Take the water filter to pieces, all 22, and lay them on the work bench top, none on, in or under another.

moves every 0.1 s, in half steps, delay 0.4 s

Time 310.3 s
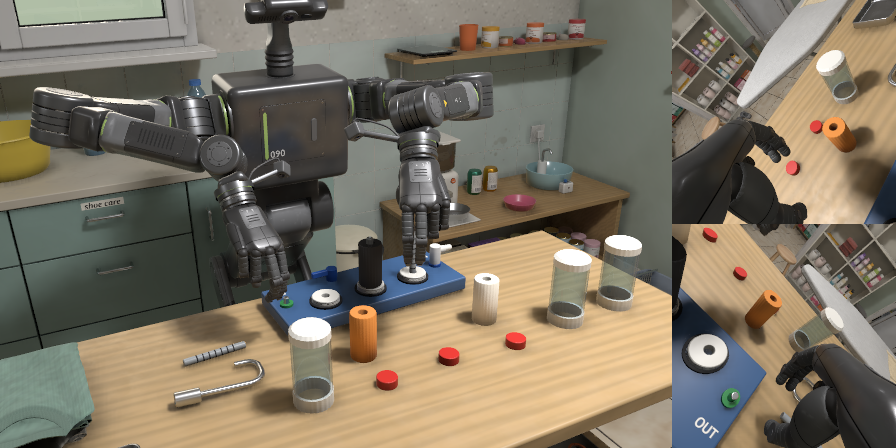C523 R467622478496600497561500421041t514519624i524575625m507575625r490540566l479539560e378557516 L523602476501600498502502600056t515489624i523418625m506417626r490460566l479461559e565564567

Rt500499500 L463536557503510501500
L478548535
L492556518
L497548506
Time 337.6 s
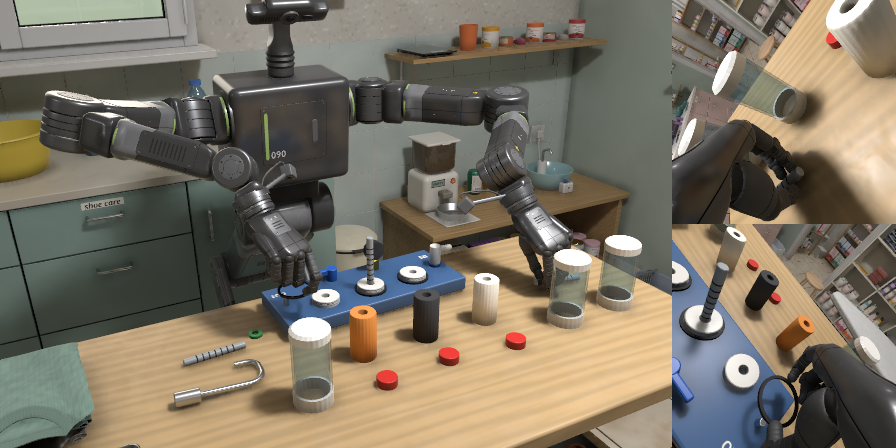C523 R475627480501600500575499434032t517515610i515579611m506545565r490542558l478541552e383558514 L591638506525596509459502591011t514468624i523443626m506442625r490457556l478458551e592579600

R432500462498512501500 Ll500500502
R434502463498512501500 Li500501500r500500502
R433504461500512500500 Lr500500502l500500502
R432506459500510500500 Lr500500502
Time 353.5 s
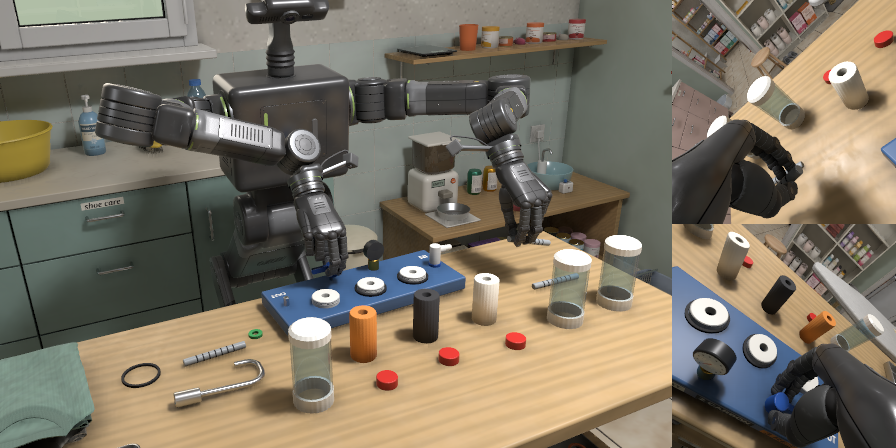C523 R493629507500600500544500410013t515530624i524558626m506556625r490543556l478542551e410555508 L580621516508600502459501591006t514464624i523443625m506443625r490457556l478459551e597574612

Rm500496499 L502536504
L496526502
L496516500
L496508500
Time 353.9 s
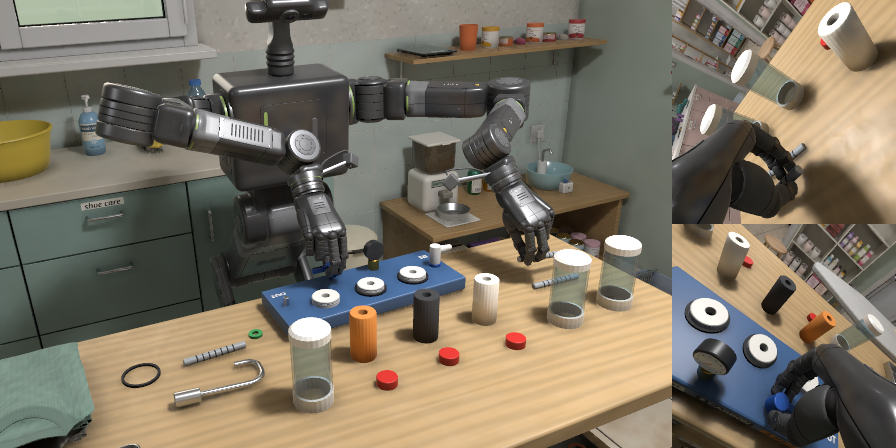C523 R493629507500600500544500410013t515530624i524558626m506556625r490543556l478542551e410555508 L585632518524597509459502591006t514464624i523443625m506443625r490457556l478458551e596576609

L498504501
L496504502
hold
hold
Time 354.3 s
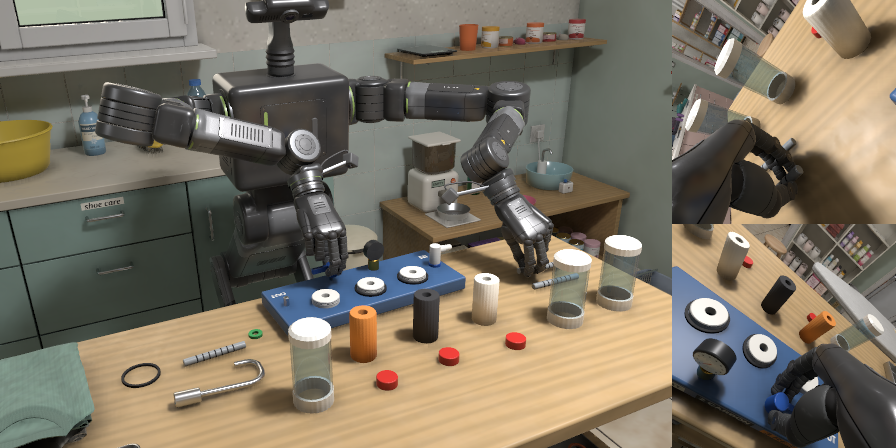C523 R493629507500600500544500410013t515530624i524558626m506556625r490543556l478542551e410555508 L586638518525596510459501591006t514464624i523443625m506443625r490457556l478458551e596578608

hold
hold
hold
L497496499
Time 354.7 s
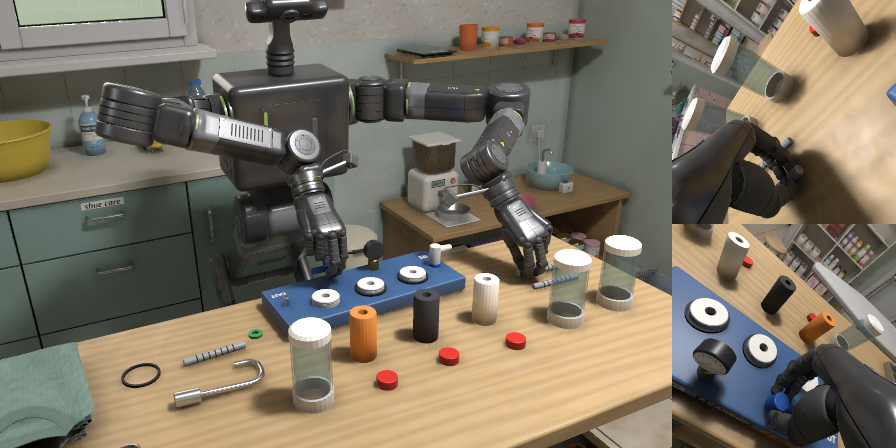C523 R493629507500600500544500410013t515530624i524558626m506556625r490543556l478542551e410555508 L585639518525596510459501591006t514464624i523443625m506443625r490457556l478458551e595579608

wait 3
R498494501 Lt501490497i499506498m500505498
R498490501 L499500503t499500500i500501500m500501500
R498484501 Lt500501500i500499500m500499500
R498480501 Lt500499500
R498476501 Lt500499500i500499500
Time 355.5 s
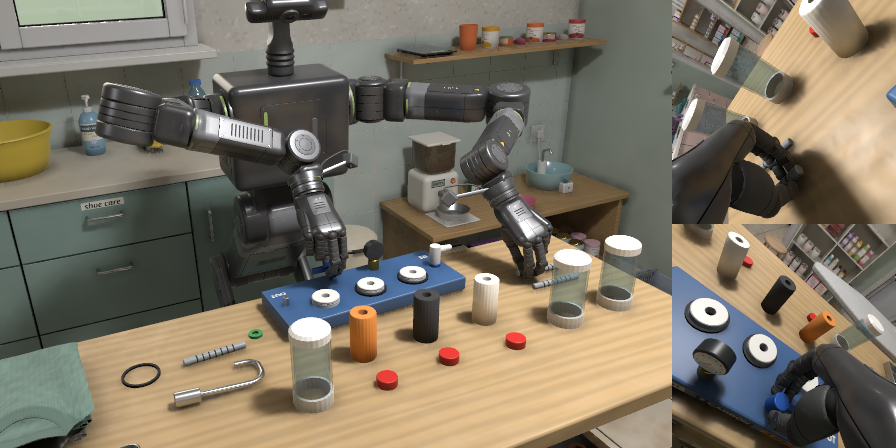C523 R493629507500600500544500410013t515530624i524558626m506556625r490543556l478542551e410555508 L585638518525596510459501591006t514464624i523443625m506443625r490457556l478458551e595579608

R498476501
R492478498 Lt500504499i500494500m500494500r500500501l500500501
R481480494 Lt501505499i500492500m500492500r500502504l500501503
R464488483 Lt501506499i500491500m500494500r500501503l501503504
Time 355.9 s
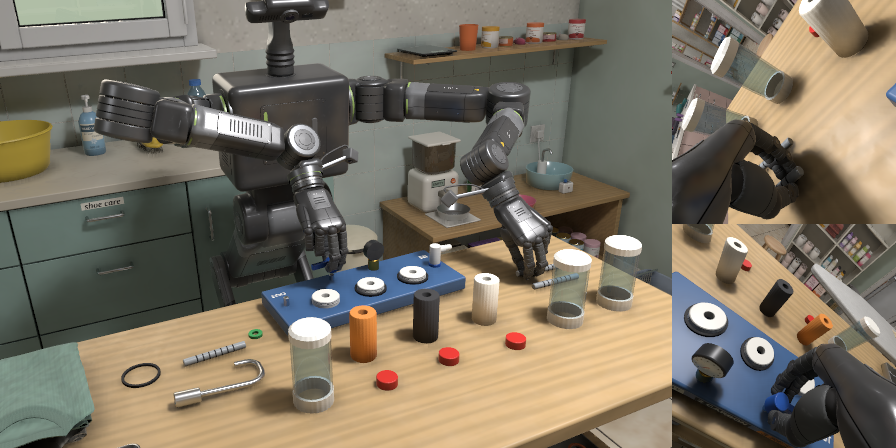C523 R493626507500600500544500410013t515530624i524558626m506556626r490543556l478542551e409554508 L585639518525596510459502591010t514467624i523442625m506442625r490457556l478458551e595579608

R450496475 Lt501502500i501493500m500498500r500502506l501502505
R438504470 Li501495501r500501505l500501503
R434504467e426510515 Lt500499501r500500504l500500502
R431504465 Lr500500502l500500502
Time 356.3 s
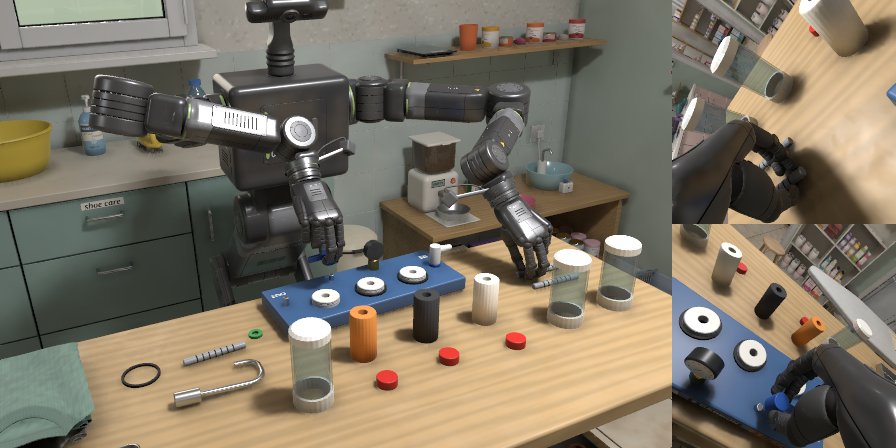C523 R491622506500600500544499410013t515530624i524558626m506556626r490543556l478542551e407552509 L585639518525596510459501591018t514470624i523438625m506436625r490458558l478459553e595579608

R431502465 Lr500500502
R431504465 Li501499501l500500502
R433504466 Lr500500502l500500502
R433508466
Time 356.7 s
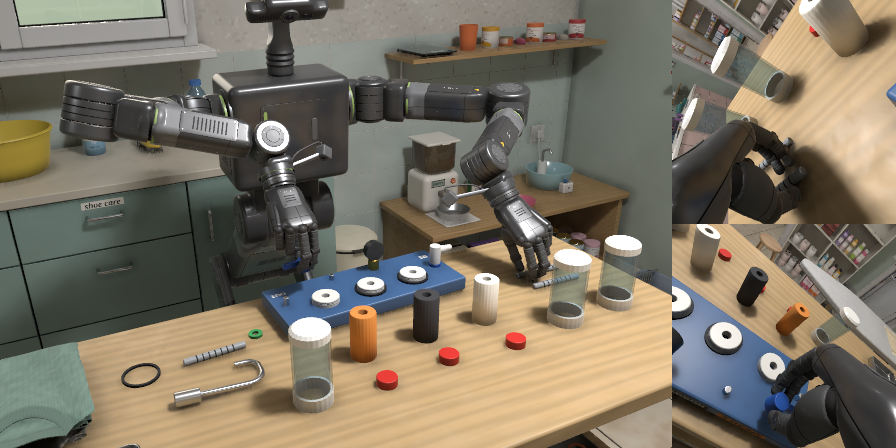C523 R479623500500600500544499410013t515530624i524558626m506556626r490543556l478542551e394554511 L585639518525596510459502591022t515471624i523434625m506435625r490459563l478461557e595579608

R437510468 Li501500500
R444524473 L498500501
R454536477e465520519
R467544486 Li500501500
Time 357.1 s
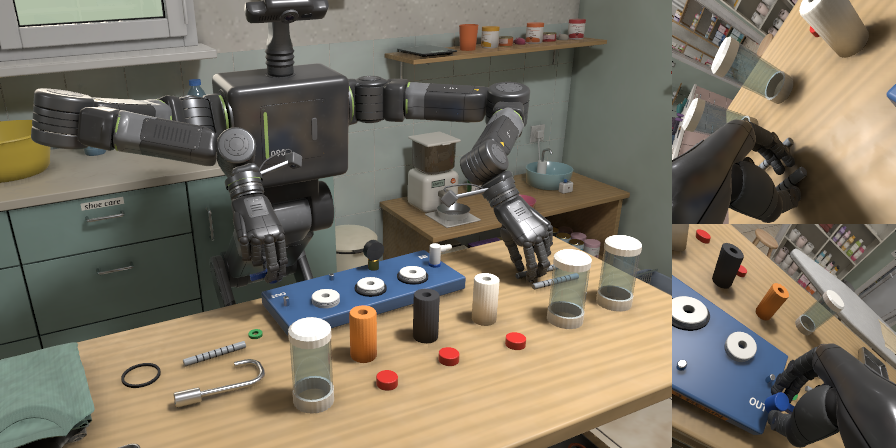C523 R466624492501600500544500410013t515530624i524558626m506556626r490543556l478542551e378558516 L585638518525596510459502591021t515471625i524434626m506435625r490459566l478461559e595579608

R480540493
R489534497
R492524498 Li499500500
R496516500 Li499501500
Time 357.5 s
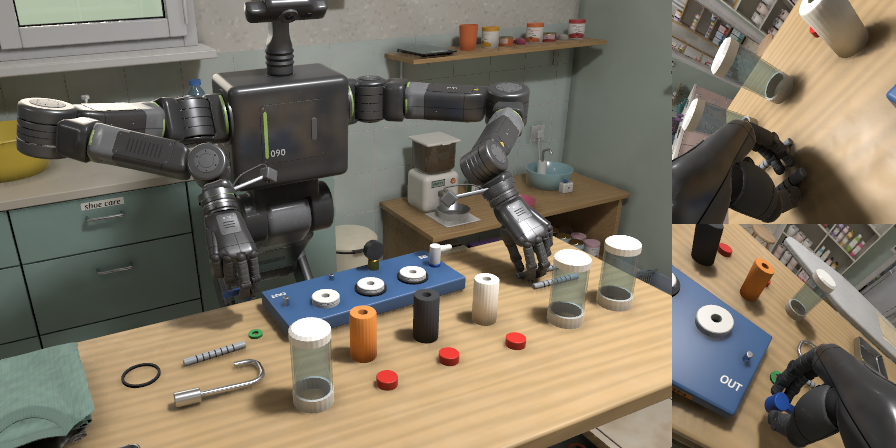C523 R455630487500600500544500410013t515530624i524558626m506556626r490543556l478542551e368563521 L585638518525596510459502591021t515471625i524435625m506435625r490459566l478461560e595579608

R499512503
R502508504
R500506504
hold
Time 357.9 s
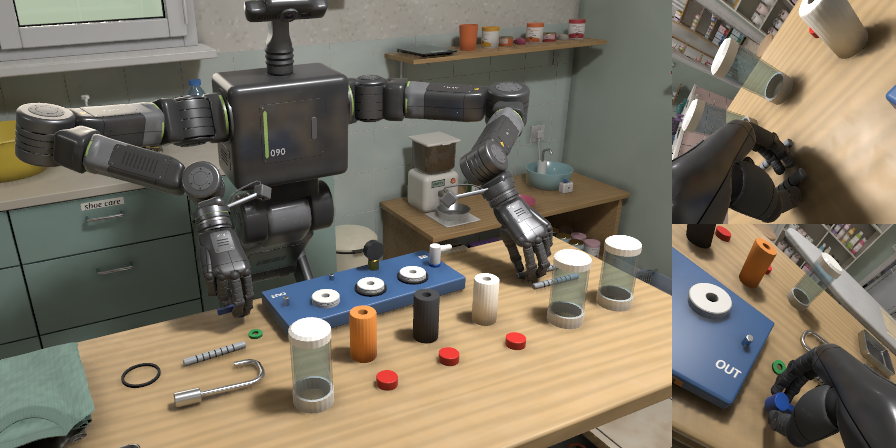C523 R453637486500600500544500410013t515530624i524558626m506556626r490543556l478542551e366566522 L585638518525596509459502591021t515471625i524435625m506435625r490459566l478461560e595579608

hold
hold
hold
hold
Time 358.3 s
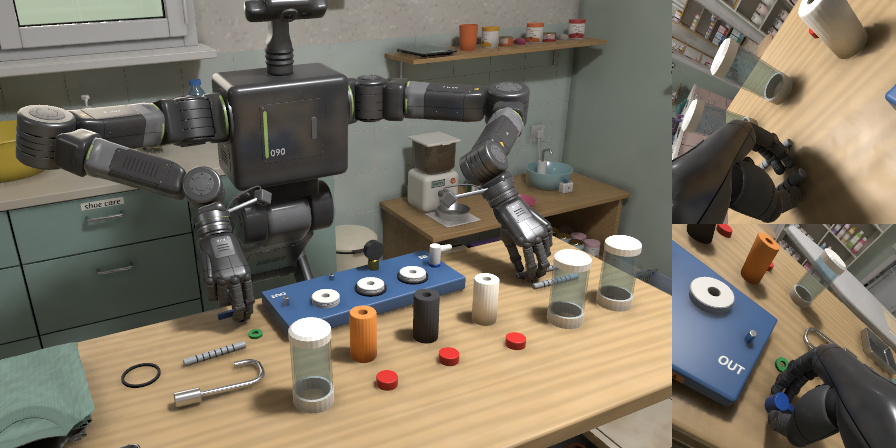C523 R453639486500600500544500410013t515530624i524558626m506556626r490543556l478542551e367567522 L585638518525596509459502591021t515471625i523435626m506435625r490459566l478461560e595579608

R501498502 Li501501500
hold
hold
R501498502t501507498i499495498m500498499 Lt500503500i500497500m500497500
Rt500501500i500499500m500499500 Li500496499
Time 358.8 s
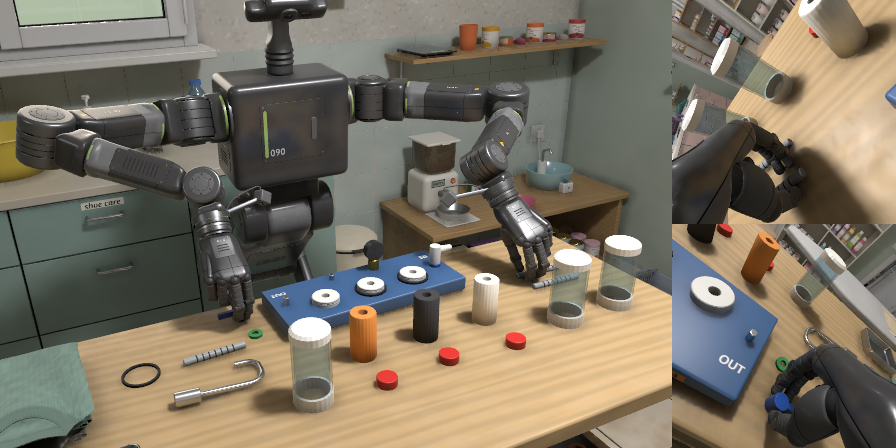C523 R453639486500600500544500410013t515530624i524558626m506556626r490543556l478542551e367567522 L585638518525596509459502591021t515471625i523436626m506435625r490459566l478461560e595579608

Rt500499500i500501500m500501500 Li500495499
Rt500499500i500502500m500502500
Rt500498500i500502500m500503500
Rt500498500i500503500m500504500 Li500498501
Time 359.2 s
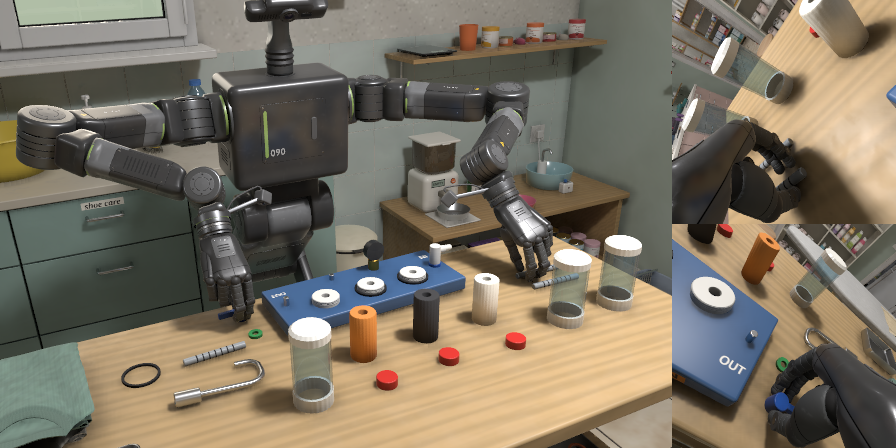C523 R453639486500600500544500410013t515529624i524559626m506556625r490543556l478542551e367567521 L585638518525596510459502591023t515472625i524435625m506434625r490459566l478461560e595579608

Rt500492500i499510500m500513500r500499504l500499503 Li500498501
Rt500492500i499511500m500513500
Rt500495500r500498507l501498506 Li500498501
Rt500499500l500499503
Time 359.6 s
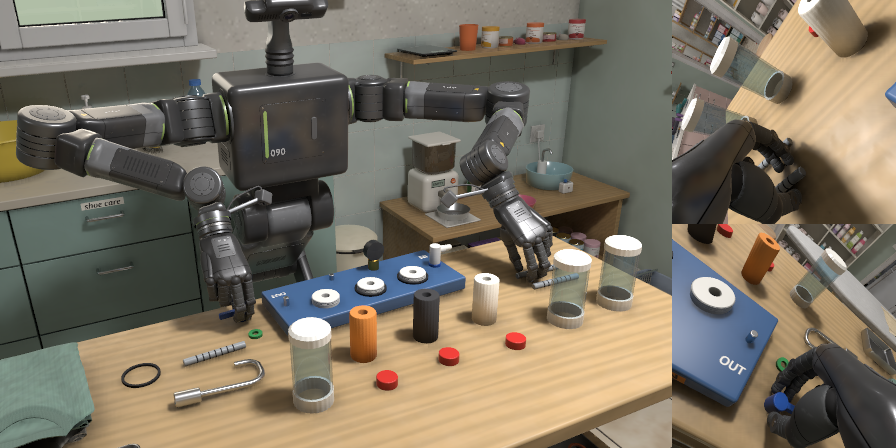C523 R453639486500600500544500410018t515527624i524561626m506559626r490543556l478542551e367567521 L585639518525596510459501591027t515474625i524432624m506432625r490459566l478461560e595579608

Rt500501500r500500504l500500503 Li500499501
Rr500500502l500500502
Rr500500502
hold
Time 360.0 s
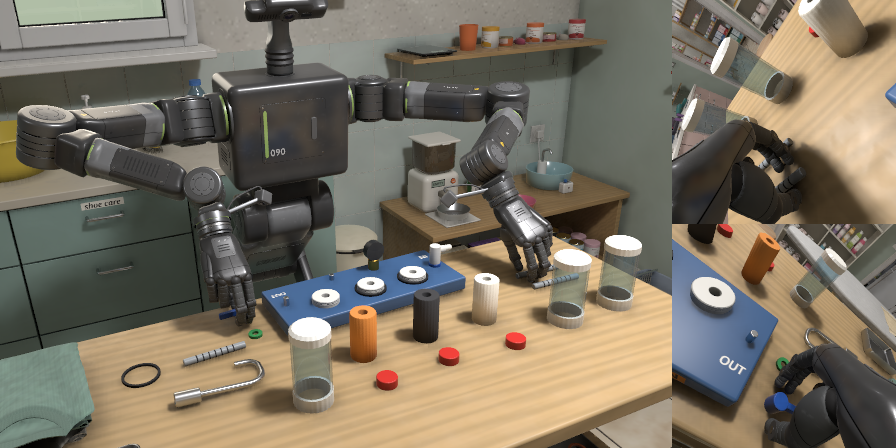C523 R453639486500600500544500410037t515520624i524572626m506572626r490541561l478540555e367567521 L585639518525596510459502591027t515474625i524432625m506432625r490459566l478461560e595579608

Rr500500502l501500501
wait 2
R499484503l500499501 L499488503
R499470503 L499472503i500499500
R499456503 L496454500
R500452504 L489446501i500501500
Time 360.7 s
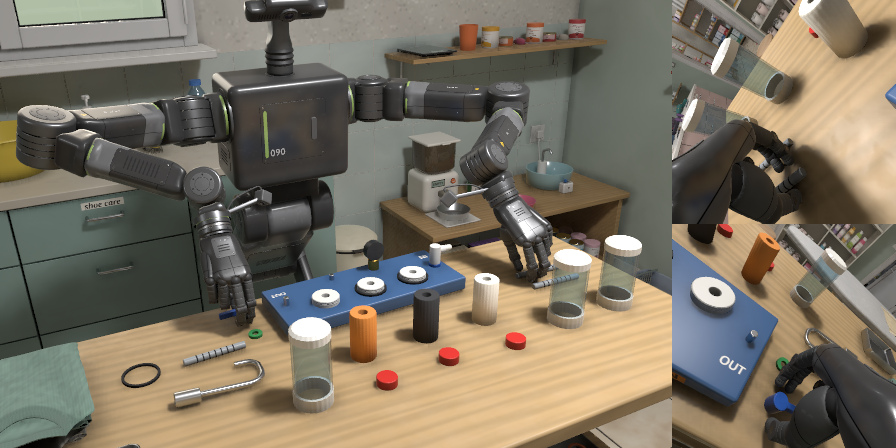C523 R453639486500600500544500410036t515521624i524572626m506572626r490541566l479540559e367567521 L585638518525596510459502591027t515474625i524432626m506432625r490459566l478461560e595579608

R509448509 L472446504497500504500i500501500e500474496
R519452515e514472497 L455452504498500508500t500502500i500499500m500498500
R530460522 L445462507497500511500
R540464524 L440464507494500510500t500502500m500498500
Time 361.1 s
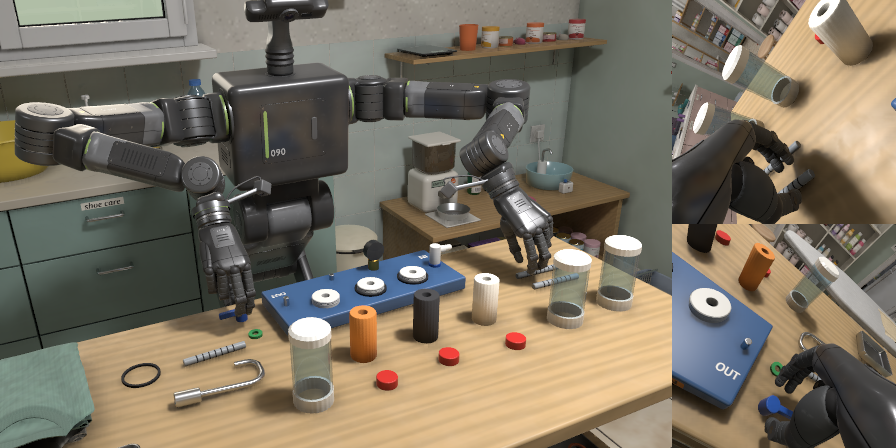C523 R453633486500600500544499410036t515521624i524572626m506572626r490541566l479539559e366565522 L585633518525596510459501591027t515474625i524431626m506432625r490459566l478461560e595577608

R545474528 L437472509494500510500t500503500i500497500m500497500
R545476528 L433470507495500512500i500498500m500498500
R541476525 L431470508495500512500t500505500i500496500m500495500
R537474523 L430470509495500512500t500502500i500499500m500499500
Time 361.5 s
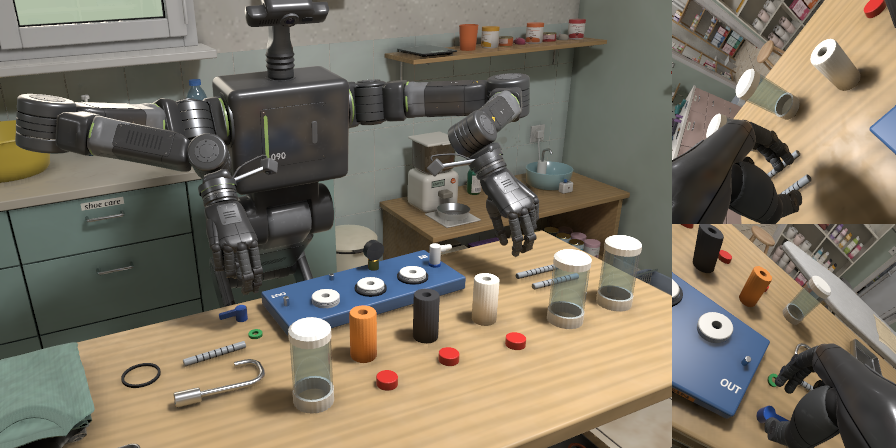C523 R457624489500600500544499410036t515521624i524572626m506572626r490541566l479539559e368561522 L576624519520598507459501591030t515476625i524430626m506431625r490459566l478461560e595573607

R528478519 L430474509495500512500t500504500i500496500m500496500e490486482
R522484515 L431478508495500512500
R512490509 L429488504497500511500
L431504503497500511500
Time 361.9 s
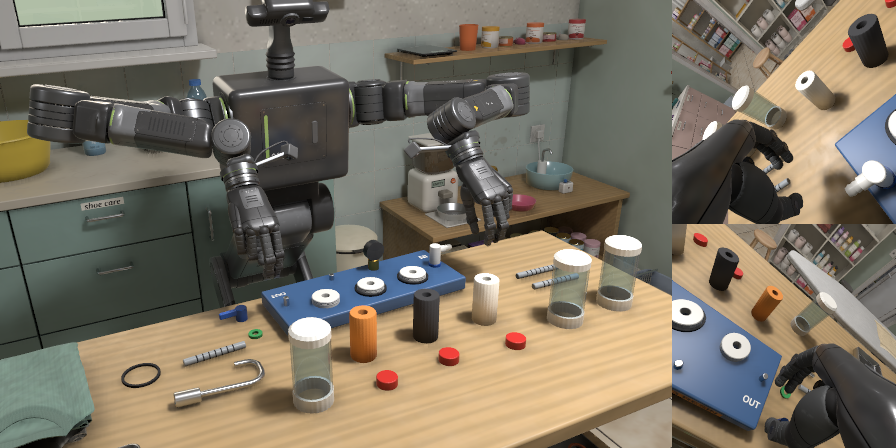C523 R466620494500600500544499410036t515521624i524572626m506572626r490541566l479539559e376556518 L562618520512599503459502591037t515479625i524427626m506427625r490459566l478461560e595572605

R500498500 L443520499
L459538500498500505500
L480546502
L493544504e501518497
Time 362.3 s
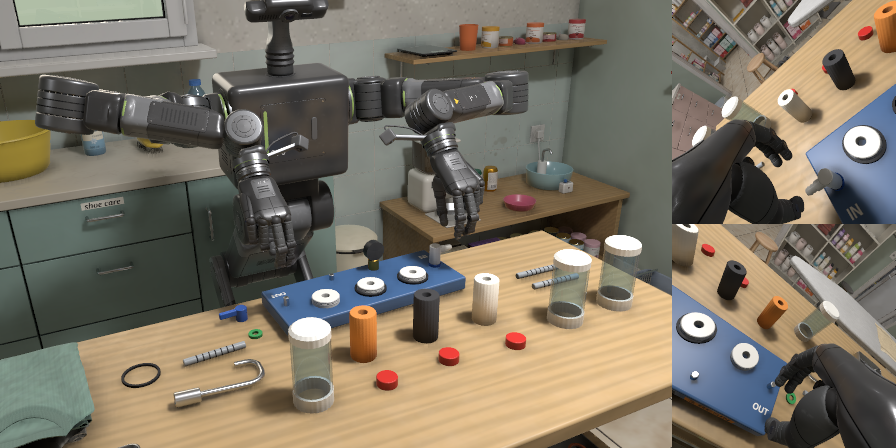C523 R470617497500600500543500410036t515521624i524572626m506572626r490541566l479539559e381552516 L548615521505600500458502591043t514482625i524424626m506424625r490459566l478461560e593570601

L501534502
L500522500
L500510500
hold
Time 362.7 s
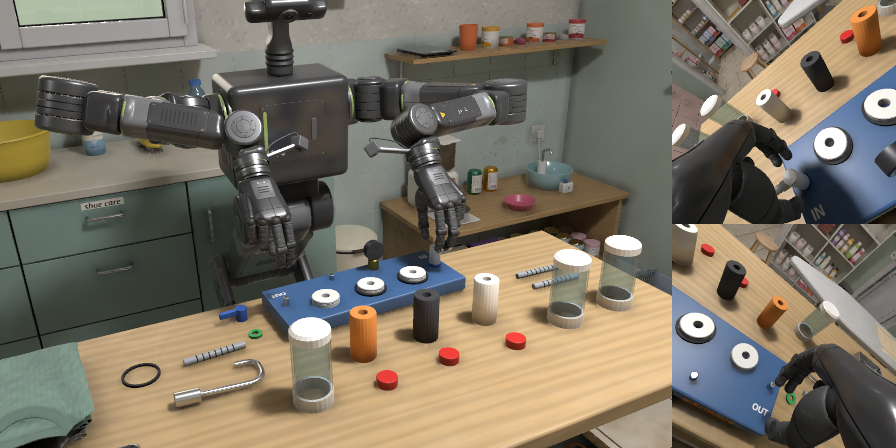C523 R470617496500600500544500410036t515521624i524572626m506572626r490541566l479539559e381552516 L540623520501600500458501591043t514482625i524424626m506424625r490459566l478461560e591573596

hold
hold
hold
hold
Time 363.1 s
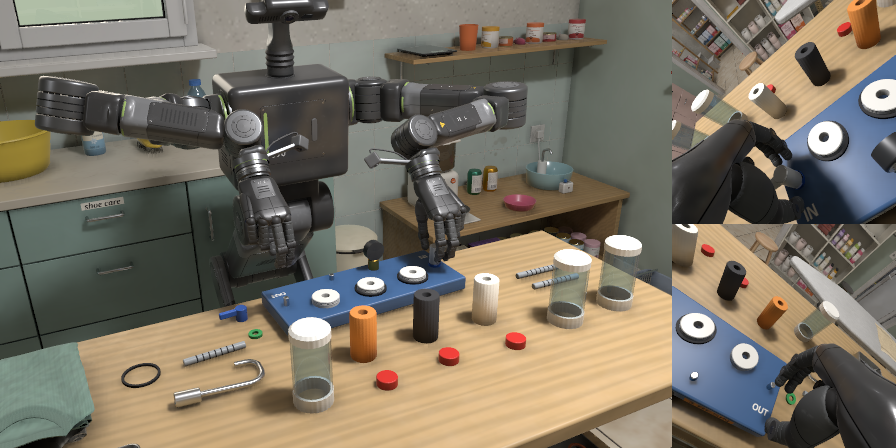C523 R470617496500600500544500410036t515521624i524572626m506572626r490541566l479539559e381552516 L540627520501600499458501591043t514482625i524424626m506424625r490459566l478461560e591575596

L501498502
hold
L501498502
L501498502
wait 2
L502498499t501498500i500502500m500502500
L503498496t501493499i500504499m500503499r500500499l500500499
Lt500496500i500503500m500502500r500501500l501500500
Lt500495500i500506500m500505500
Lt500497500l500500501
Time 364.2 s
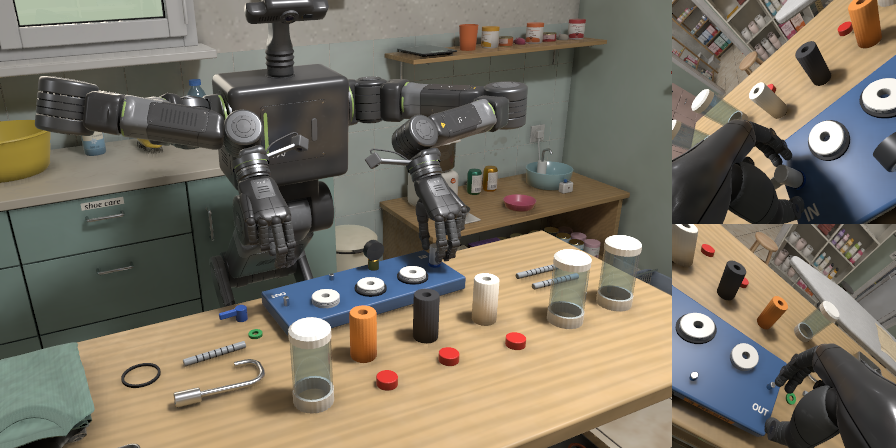C523 R470617496500600500544500410036t515521624i524572626m506572626r490541566l479539559e381552516 L541627520501600499458501591043t514482625i524424626m506424625r490459566l478461560e591576596

Lt500496500i500506500m500505500
Lt500496500i500506500m500505500
Lt500496500i500506500m500505500
Lt500496500i500506500m500505500
